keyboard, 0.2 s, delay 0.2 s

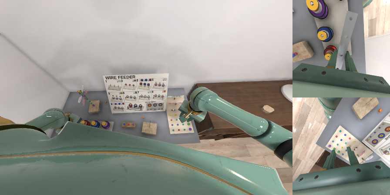R 218 528 186, 0 100 0, -80 0 60, 36. L -418 632 147, -1 100 0, -41 0 -91, 24. Base. Head 12 59. Camera 721, 0 86 52, 100 0 0

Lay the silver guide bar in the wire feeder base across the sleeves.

R> x1 L> d22 f7 s9 q8 x24
